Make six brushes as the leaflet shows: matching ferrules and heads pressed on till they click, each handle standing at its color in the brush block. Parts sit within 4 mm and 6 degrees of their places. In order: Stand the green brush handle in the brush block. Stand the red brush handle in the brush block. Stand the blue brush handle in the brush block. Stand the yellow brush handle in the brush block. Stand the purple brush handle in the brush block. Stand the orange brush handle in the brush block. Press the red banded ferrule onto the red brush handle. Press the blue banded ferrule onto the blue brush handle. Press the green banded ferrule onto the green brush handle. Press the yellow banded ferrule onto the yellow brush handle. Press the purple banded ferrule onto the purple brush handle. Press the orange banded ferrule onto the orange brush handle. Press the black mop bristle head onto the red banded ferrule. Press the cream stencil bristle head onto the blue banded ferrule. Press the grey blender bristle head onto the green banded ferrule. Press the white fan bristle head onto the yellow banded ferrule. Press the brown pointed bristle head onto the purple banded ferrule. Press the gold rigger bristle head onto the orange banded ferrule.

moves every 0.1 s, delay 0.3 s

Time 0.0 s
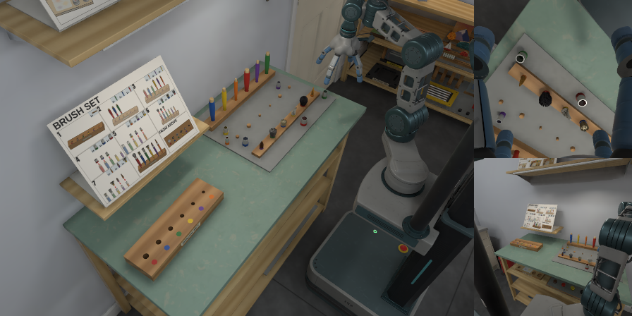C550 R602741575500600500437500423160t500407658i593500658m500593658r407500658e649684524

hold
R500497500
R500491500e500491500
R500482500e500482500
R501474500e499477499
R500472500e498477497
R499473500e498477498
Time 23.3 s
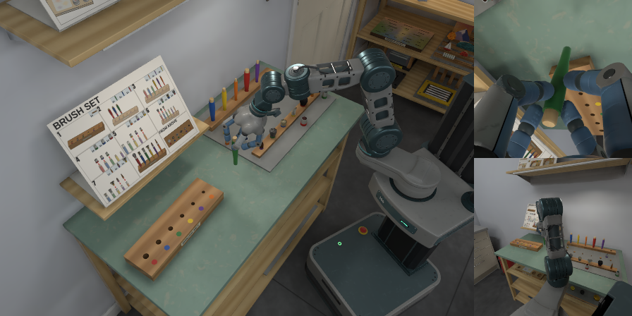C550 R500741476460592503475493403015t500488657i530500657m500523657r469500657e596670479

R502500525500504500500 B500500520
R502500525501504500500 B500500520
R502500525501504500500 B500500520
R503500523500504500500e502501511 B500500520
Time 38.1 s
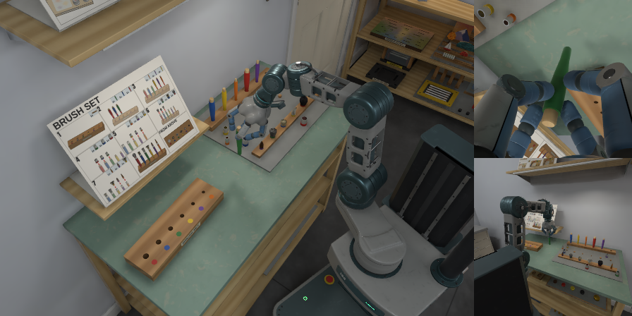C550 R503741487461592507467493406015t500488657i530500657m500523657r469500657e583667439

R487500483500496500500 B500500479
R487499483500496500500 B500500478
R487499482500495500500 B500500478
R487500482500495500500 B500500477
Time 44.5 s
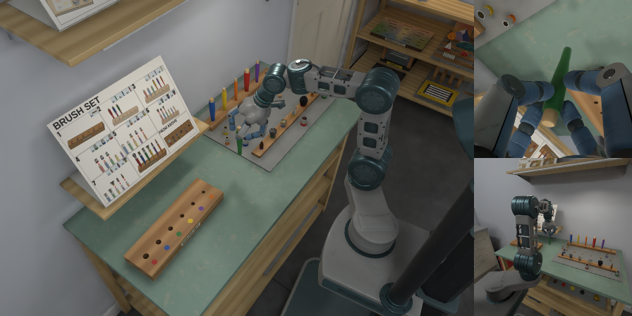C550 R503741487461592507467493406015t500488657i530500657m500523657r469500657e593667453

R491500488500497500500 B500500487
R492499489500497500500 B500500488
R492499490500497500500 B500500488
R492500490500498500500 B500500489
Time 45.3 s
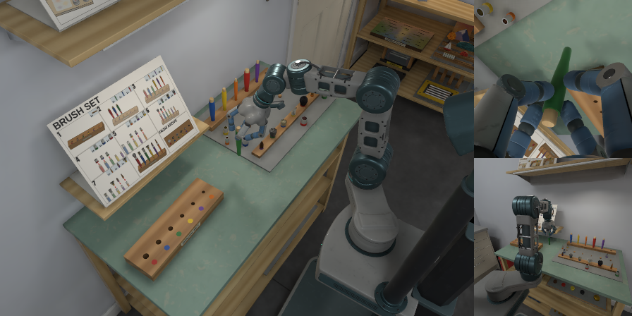C550 R503741487461592507467493406015t500488657i530500657m500523657r469500657e593667454

R494500491 B500500491
R495500493500498500500 B500500492
R495500494 B500500493
R495499493500498500500 B500500494
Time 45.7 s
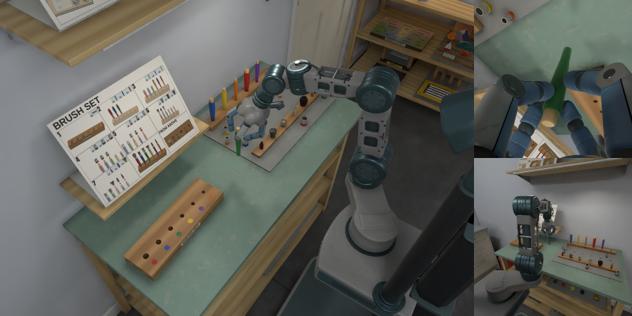C550 R502741486461592507468493405015t500488657i530500657m500523657r469500657e593667454

R495499493 B500500494
R496500495500499500500 B500500495
R497500496500499500500 B500500495
R497500496 B500500496
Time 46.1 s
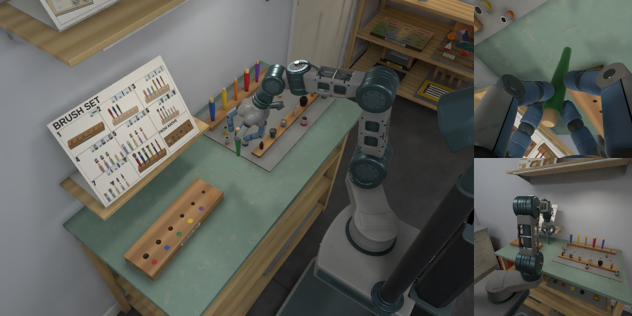C550 R502741486461592506468493405015t500488657i530500657m500523657r469500657e593667454

R497500496500499500500 B500500496
R497500496500499500500
R498500497500499500500 B500500498
R498500498
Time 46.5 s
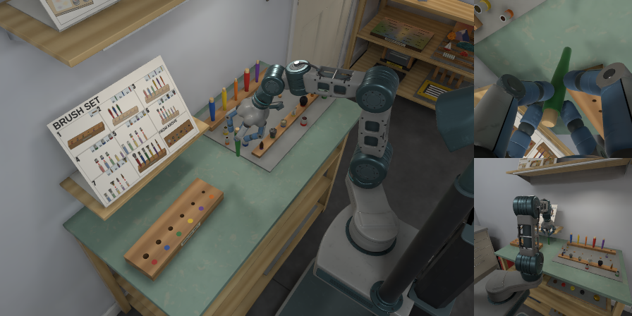C550 R502741485461592506468493405015t500488657i530500657m500523657r469500657e593667454

R499500498 B500500499
R499500499
R499499499500499500500
hold
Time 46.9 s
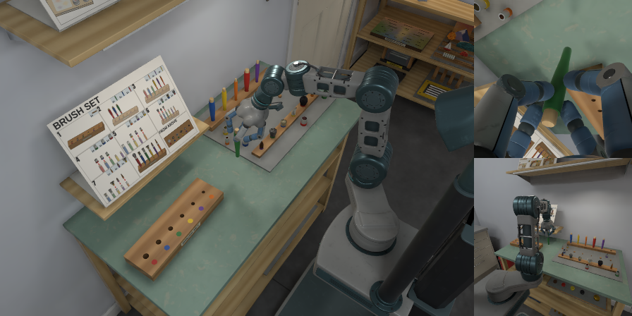C550 R501741485461592506469493405015t500488657i530500657m500523657r469500657e593667454

hold
hold
R501500499
R502500498 B502500500
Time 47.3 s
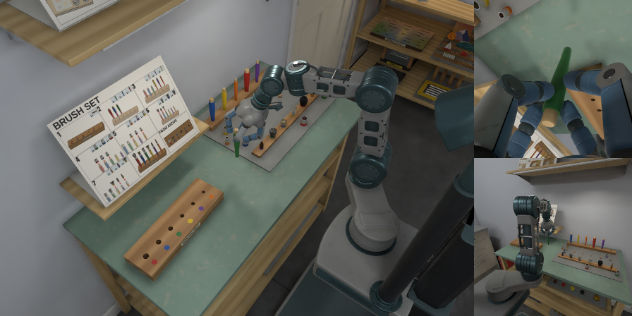C550 R501741485461592506470493405015t500488657i530500657m500523657r469500657e592667455

R504500497 B504500500
R505500497 B506500500
R506500495 B508500500
R508500494 B510500500
R509500493 B512500500
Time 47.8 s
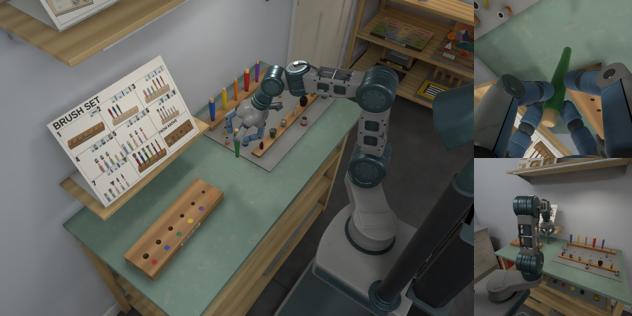C550 R501741484461592506470493405015t500488657i530500657m500523657r469500657e593667455

R511499492 B513500500
R511500491 B514500500
R512500490 B515500500
R512500491 B515500500
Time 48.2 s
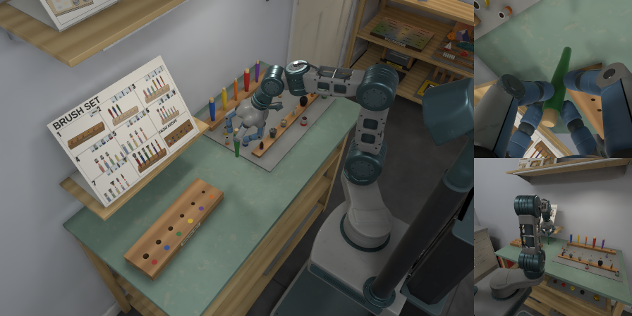C550 R501740484461592506469493405015t500488657i530500657m500523657r469500657e593667456

R513500491 B515500500
R514500490 B516500500
R513500490 B516500500
R512500491 B515500500
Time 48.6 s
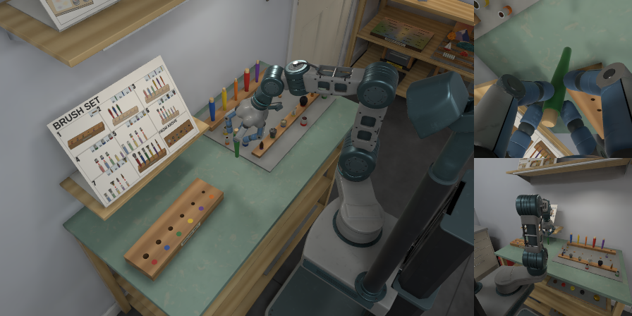C550 R501741484461592506469493405015t500488657i530500657m500523657r469500657e594666458

R512500491 B514500500
R511500491 B513500500
R509500492 B512500500
R508500493 B510500500
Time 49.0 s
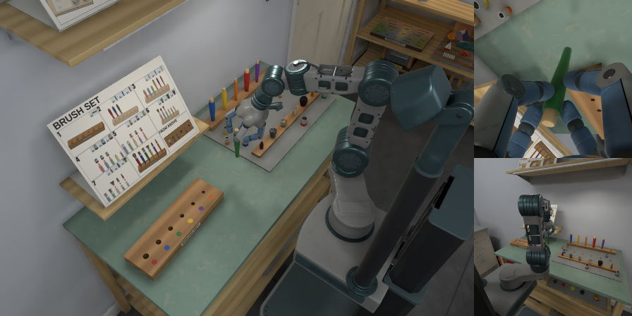C550 R501741484461592506470493405015t500488657i530500657m500523657r469500657e595666460

R507499495 B509500500
R506500496 B507500500
R504500497 B505500500
hold
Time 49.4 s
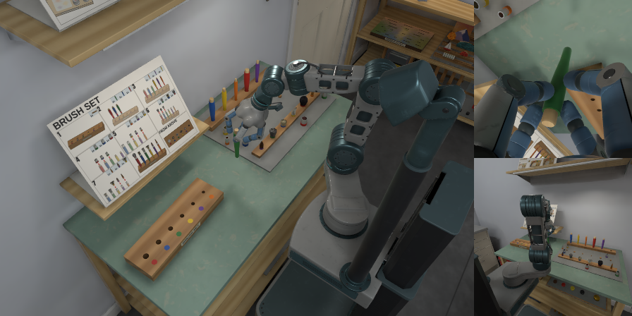C550 R501741484461592506470493405015t500488657i530500657m500523657r469500657e595667462

hold
R501500500
hold
hold
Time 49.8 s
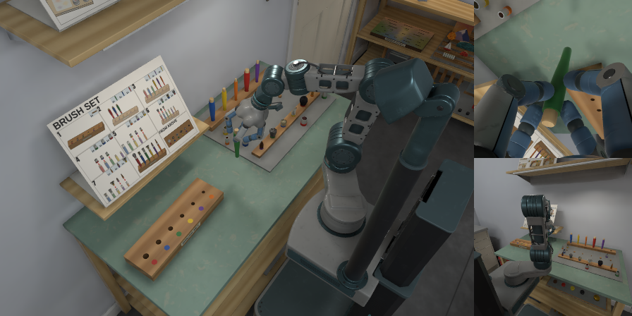C550 R501741484461592506470493405015t500488657i530500657m500523657r469500657e595667462

R498500497
R495500494500499500500
R489501488500498500500
R484501483500497500500
R478502476500496500500
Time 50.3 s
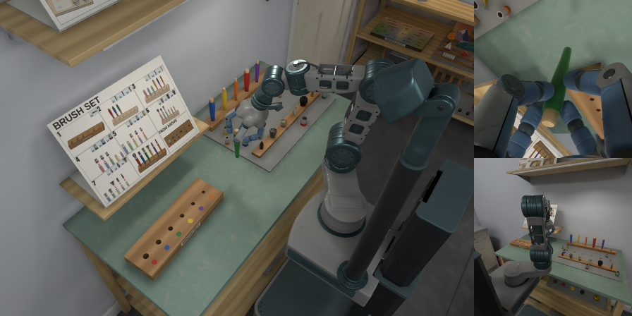C550 R501741483461592506470493405015t500488657i530500657m500523657r469500657e595667462

R474503470500495501500
R473502468500495501500
R473501468500495500500
R473501469499495500500
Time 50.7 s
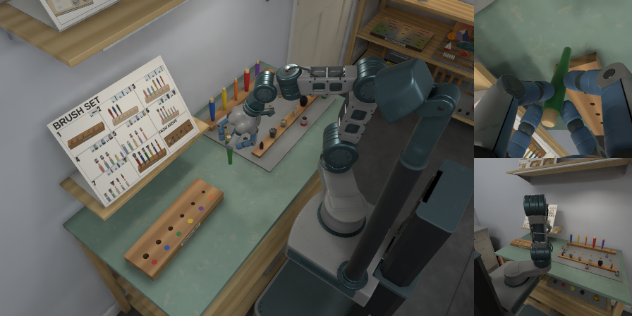C550 R492742473460592503475493403015t500488657i530500657m500523657r469500657e588666464

R472501469499495501500
R472500469500495501500
R472499468500495501500
R472499468500495501500
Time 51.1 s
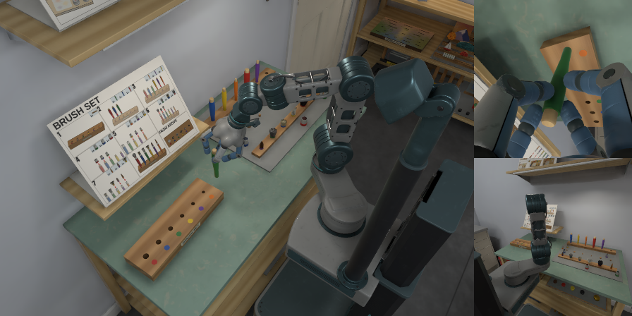C550 R480742460460592500483492402015t500488657i530500657m500523657r469500657e577666464

R473500469500495501500
R473501468499495501500
R473502467499495500500
R473501467500495500500
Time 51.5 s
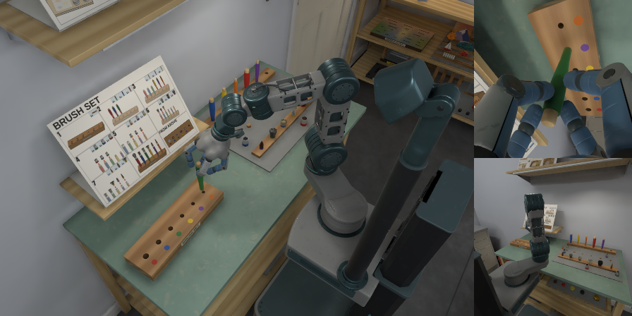C550 R468742446459591497490492401015t500488657i530500657m500523657r469500657e564666461

R472500467500495501500
R472501467500495501500
R473503469500495501500
R478509475499496501500
